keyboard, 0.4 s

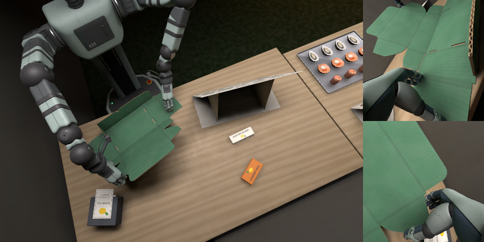R -306 789 97, -17 97 17, 68 24 -69, 65, tips 13 0 105, 17 78 105, 3 78 105, -10 79 102. L -135 939 476, 1 100 -5, -10 5 99, 81, tips 12 12 103, 18 -89 104, 3 -90 105, -11 -90 102. Base. Camera 1732, -6 93 36, 100 6 0

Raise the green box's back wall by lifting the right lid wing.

R> a9 r5 w8 q1 L> s1 x6 thumb 0 -1 0
